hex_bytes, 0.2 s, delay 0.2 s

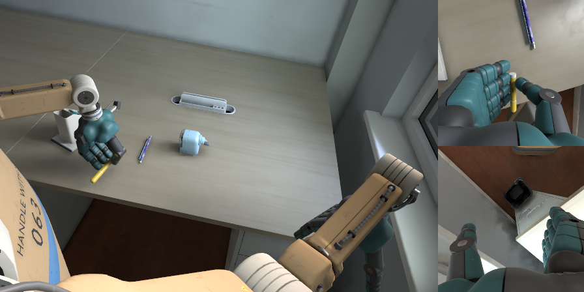R 367 674 398, 0 100 0, -57 0 82, 156, tips 0 -96 181, 43 93 184, 14 93 184, -14 93 184, -43 93 184. L -285 803 787, 14 99 4, 90 -11 -42, 9, tips 0 23 180, 43 -12 184, 14 -12 184, -14 -12 184, -43 -12 184. Camera 1616, 8 67 74, 99 -11 0

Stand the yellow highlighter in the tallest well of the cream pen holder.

80080080080080080000080080080080080080080080080080080080080080080083179377776C8B2849FFF800800800800800800800800800800800800800800800
